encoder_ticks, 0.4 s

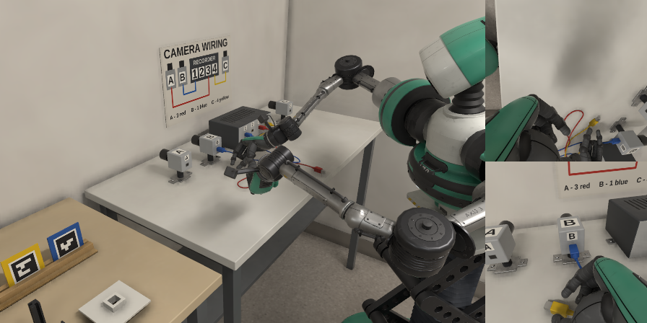R joints -26 106 16 120 30 -57 152, 557 -391 40, 61 23 -76, 36 -93 1, 13, tips 15 27 124, 15 67 126, 6 44 74, -10 40 66, -21 38 60. L joints 85 18 -72 80 102 -55 148, 559 -166 133, 9 -100 -2, 6 -1 100, 15, tips 15 -26 124, 15 -68 125, 6 -43 74, -10 -40 66, -22 -40 60. Torso joints 204. Base. Camera 744 770 612, -16 -89 -43, -98 18 0
1751,3255,2230,3418,2390,1403,3777,13,15,27,124,15,67,126,6,44,74,-10,40,66,-21,38,60,3015,2257,1225,2961,3205,1421,3737,15,15,-26,124,15,-68,125,6,-43,74,-10,-40,66,-22,-40,60,204,0,0,2048

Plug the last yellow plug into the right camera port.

1739,3261,2234,3414,2386,1406,3785,15,15,25,124,15,69,126,6,44,74,-10,40,66,-21,39,59,3015,2256,1226,2961,3205,1421,3736,15,15,-25,124,15,-69,125,6,-43,75,-10,-40,66,-22,-39,59,204,0,0,2048
